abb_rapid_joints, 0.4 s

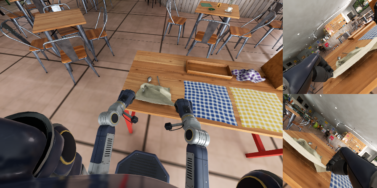R joints 22 -23 -25 121 9 -33 -19, 444 -126 113, 51 9 -85, 84 14 52, 0, tips 12 42 126, 17 50 125, 3 51 127, -12 44 120, -28 49 109. L joints 33 -25 -29 121 18 -36 -32, 445 134 114, 51 -10 -85, -84 15 -52, 0, tips 12 -42 125, 18 -52 126, 3 -50 126, -12 -48 120, -27 -49 109. Torso joints 590. Base. Head 12 54. Camera 103 15 661, 57 12 -81, 20 -98 0
T_ROB_R: MoveAbsJ [22.2,-23.1,-24.6,121.2,8.7,-33.2,-19.2], vmax, fine, tool0;
T_ROB_R: g_MoveTo 0.0;
T_ROB_R: Set_thumb [12.2,41.6,125.5];
T_ROB_R: Set_index [17.4,49.9,125.2];
T_ROB_R: Set_middle [3.5,50.7,127.2];
T_ROB_R: Set_ring [-11.8,44.1,120.1];
T_ROB_R: Set_little [-27.6,48.9,109.0];
T_ROB_L: MoveAbsJ [32.7,-24.5,-29.1,121.3,17.9,-35.8,-31.6], vmax, fine, tool0;
T_ROB_L: g_MoveTo 0.0;
T_ROB_L: Set_thumb [11.7,-41.6,124.9];
T_ROB_L: Set_index [17.5,-51.8,125.8];
T_ROB_L: Set_middle [3.2,-50.4,125.6];
T_ROB_L: Set_ring [-11.7,-47.7,120.3];
T_ROB_L: Set_little [-27.4,-48.6,109.2];
Set_torso [589.7];
Set_base [0.0,0.0,0.0];
Set_head [11.5,54.4];

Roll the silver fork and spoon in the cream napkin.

T_ROB_R: MoveAbsJ [13.0,-32.0,-15.4,117.1,19.8,-18.2,-29.9], vmax, fine, tool0;
T_ROB_R: Set_thumb [16.7,67.1,115.7];
T_ROB_R: Set_index [19.4,36.3,119.5];
T_ROB_R: Set_middle [4.7,40.6,122.2];
T_ROB_R: Set_ring [-11.8,44.6,120.6];
T_ROB_R: Set_little [-27.7,49.5,109.0];
T_ROB_L: MoveAbsJ [19.0,-32.7,-15.8,117.5,34.1,-21.7,-45.9], vmax, fine, tool0;
T_ROB_L: Set_thumb [17.6,-64.3,115.5];
T_ROB_L: Set_index [19.2,-36.9,120.1];
T_ROB_L: Set_middle [4.2,-43.8,122.0];
T_ROB_L: Set_ring [-11.7,-47.0,120.6];
T_ROB_L: Set_little [-27.4,-49.2,109.1];
Set_base [-0.1,0.1,0.0];
Set_head [11.4,54.4];
